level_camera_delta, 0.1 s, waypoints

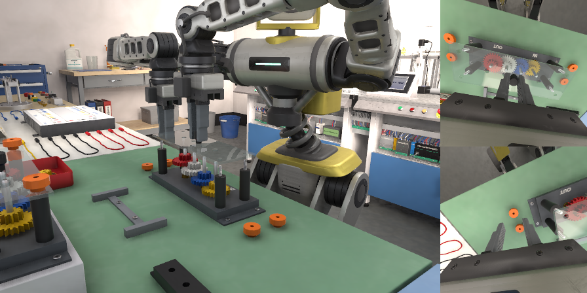R -136 194 870, 0 100 0, 46 0 -89, 38. L -44 159 692, 0 100 0, 58 0 -81, 17. Base. Camera 285, 0 26 97, 100 0 0

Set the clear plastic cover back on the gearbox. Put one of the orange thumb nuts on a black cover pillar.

R500500500 L501508499500500500483 B500500500
